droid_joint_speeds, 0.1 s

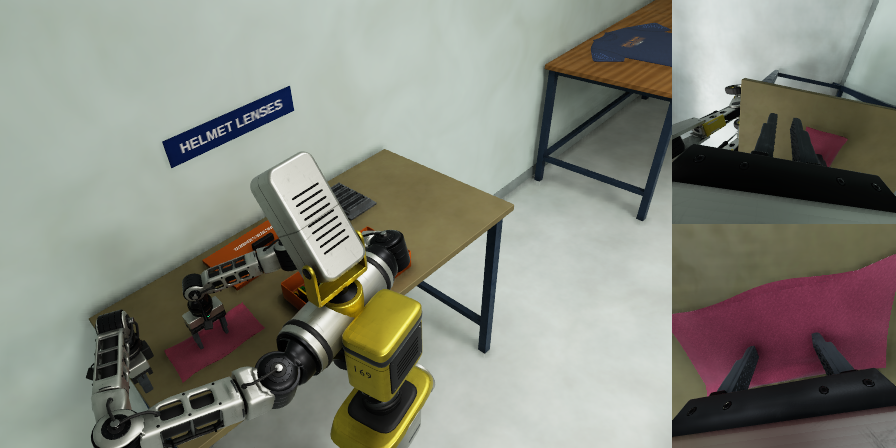R joints 76 -9 -88 43 -102 83 68, 523 57 18, 0 0 -100, 27 96 0, 76. L joints 111 66 -106 105 -81 91 -67, 421 326 183, 0 0 -100, 97 -26 0, 20. Torso joints 433. Base. Camera -509 626 1215, 52 -61 -61, -81 -58 -11

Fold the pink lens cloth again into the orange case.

[-0.03, -0.03, -0.01, -0.08, 0.00, -0.03, -0.05, 0.31, -0.01, -0.02, 0.00, -0.04, 0.00, -0.01, -0.02, 0.82, 0.000, 0.000, 0.000, 0.00]
